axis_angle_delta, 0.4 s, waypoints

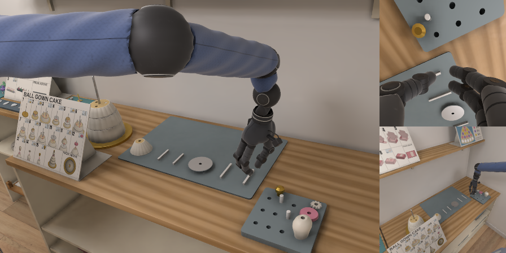R 699 -762 121, 1 17 -99, -88 47 7, 22, tips 0 -23 177, 15 21 178, -15 22 178. Base. Camera -150 -1113 788, 72 49 -49, 52 -85 -10

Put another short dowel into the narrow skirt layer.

position: -2.0 -10.5 -4.1; rotation: 0.00 -0.02 -1.00 8.3; thumb: 0.0 0.0 0.0; index: 0.0 0.0 0.0; middle: 0.0 0.0 0.0
base: 0.0 0.0 0.0
